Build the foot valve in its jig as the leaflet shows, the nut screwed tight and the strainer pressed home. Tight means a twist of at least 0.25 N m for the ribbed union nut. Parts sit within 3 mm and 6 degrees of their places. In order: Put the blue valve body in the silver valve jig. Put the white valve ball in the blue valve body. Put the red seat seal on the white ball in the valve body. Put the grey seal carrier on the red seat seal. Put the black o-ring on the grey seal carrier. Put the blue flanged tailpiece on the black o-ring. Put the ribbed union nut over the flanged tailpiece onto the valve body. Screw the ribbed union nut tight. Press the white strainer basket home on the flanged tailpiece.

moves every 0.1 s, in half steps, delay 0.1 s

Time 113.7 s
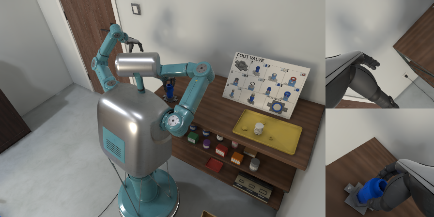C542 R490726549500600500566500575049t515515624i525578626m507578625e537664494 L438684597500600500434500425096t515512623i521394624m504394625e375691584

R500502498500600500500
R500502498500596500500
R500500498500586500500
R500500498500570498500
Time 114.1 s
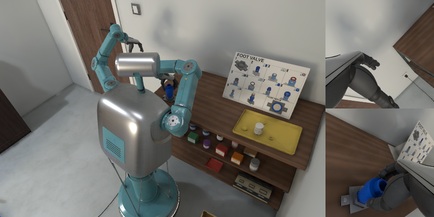C542 R491726548500600500599500512049t515515624i525578626m507578625e522666502 L438684597500600500434500425096t515512623i521394624m504394625e375691584

R500500500500540498500
R500500500
hold
hold
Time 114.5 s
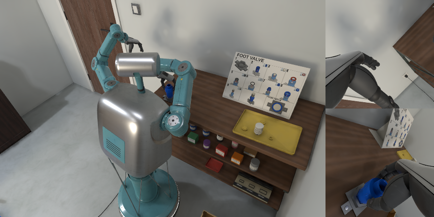C542 R491726548501600500598500479049t515515624i525578626m507578626e517668504 L438684597500600500434500425096t515512623i521394624m504394625e375691584

R500500500500500500500t503533492i497483497m499483496
Rt501512499i499494500m500494499
Rt500499500i500501500m500501500
Rt500499500
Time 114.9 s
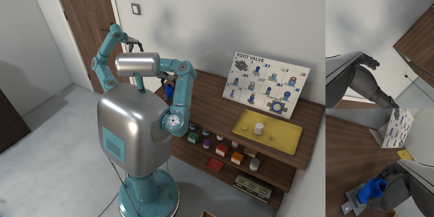C542 R491726548500600500598500479051t515513625i525578626m506579626e517668504 L438684597500600500434500425096t515512623i521394624m504394625e375691584

Rt500499500i500502500m500502500
Rt500499500i500502500m500502500
Rt500495500i500506500m500505500
Rt500492499i500508499m500508499
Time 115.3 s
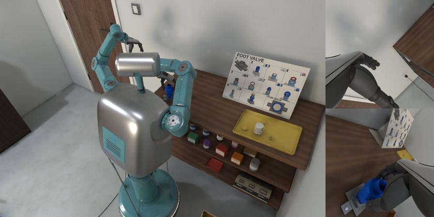C542 R491726548501600500598500479056t515511625i525581626m506581626e517668504 L438684597500600500434500425096t515512623i521394624m504394625e375691584

Rt500495500i499506500m500505500
Rt500499500i499502500m500502500
R500500500500496500500
R502500500500472500500i500499500m500499500
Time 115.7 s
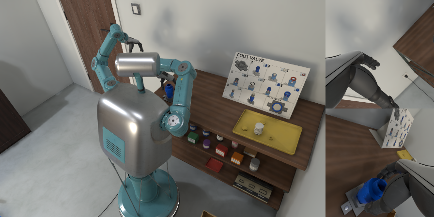C542 R491726548501600500598500480067t515505625i524588626m507587626e517668504 L438684597500600500434500425096t515512623i521394624m504394625e375691584

R502500500500446500500t500501500
R500500500500424500500
R500500500500412500500
R500500500500406500500
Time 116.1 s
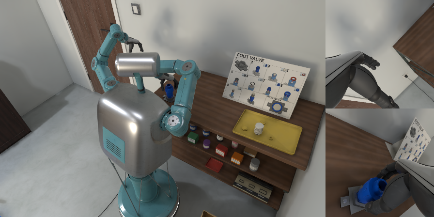C542 R491726548501600500598499522066t515506625i524587626m507587626e522666502 L438684597500600500434500425096t515512623i521394624m504394625e375691584

R500500502500406502500
R500500502498406502500
R500500502500406500500
R498502500500404500500
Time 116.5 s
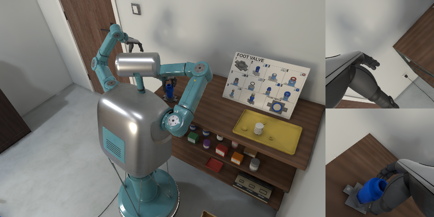C542 R491726549500600500561500579066t515506625i524587626m507587626e537665494 L438684597500600500434500425096t515512623i521394624m504394625e375691584

R498500500500404500500e572526452
R500500500500406500500
R500500500500408500500
R500500500498416502500
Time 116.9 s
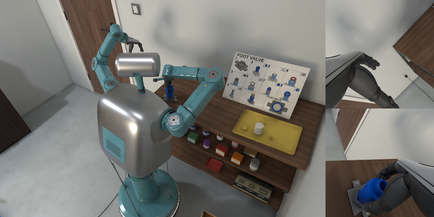C542 R490726548501600501496500600066t515506625i524587626m507587626e551670485 L438684597500600500434500425096t515512623i521394624m504394625e375691584

R500500502498432502500
R500500502500460502500
R500500500
R500500500500498500500
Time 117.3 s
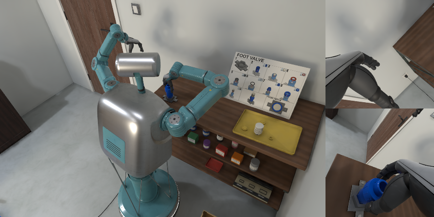C542 R490726548499600500456499590066t515506625i524587626m507587626e558678481 L438684597500600500434500425096t515512623i521394624m504394625e376691584

R500500500
Rt500502500i500498500m500497500
Rt500508500i500492500m500492500
Rt500511500i500489500m500488500
Rt500511500i500489500m500488500
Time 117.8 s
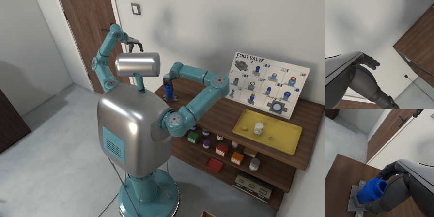C542 R490726548499600500456499590056t515511625i524582626m506582626e558678481 L438684597500600500434500425096t515512623i521394624m504394625e376691584

Rt500498500i500488500m500500499
Rt501514498i499494499m500493498
Rt502531493i498488497m499486495
Rt504545487i497483495m499481494
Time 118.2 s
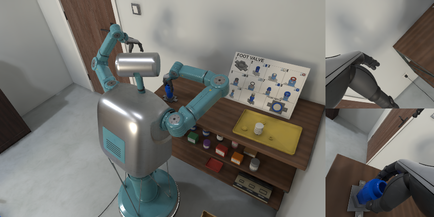C542 R490726549499600500456499590051t515511624i524577626m506578625e558678481 L438684597500600500434500425096t515512623i521394624m504394625e376691584

R500500500500504500500t504542488i498481496
R500500500500526500500t504543487i498478495m500478493
R500500500500554500500
R500500500500576498500
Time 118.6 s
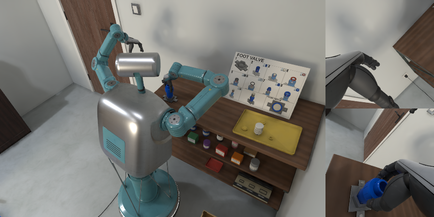C542 R490726548499600500468500595049t515514624i525577625m506578625e557677481 L438684597500600500434500425096t515512623i521394624m504394625e376691584

R500500500500588500500
R500502500500592500500e439458539
R500502500500594500500
R500502500500594500500
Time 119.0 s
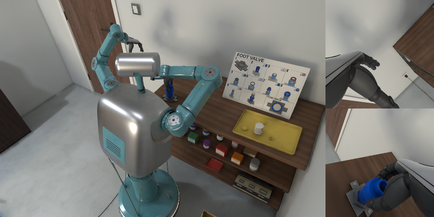C542 R490726549500600500538500592049t515514624i525577625m506578625e544666489 L438684597500600500434500425096t515512623i521394624m504394625e375691584

R502502498500594500500
R502500498500594500500e426500546
R502500498500594498500
R500502498500594500500
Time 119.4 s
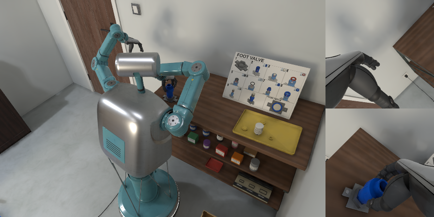C542 R491726549500600501584500555049t515514624i525577625m506578625e533665496 L438684597500600500434500425096t515512623i521394624m504394625e375691584

R500502498500592500500
R500502498500582500500
R500502498500568500500
R500502500500540500500
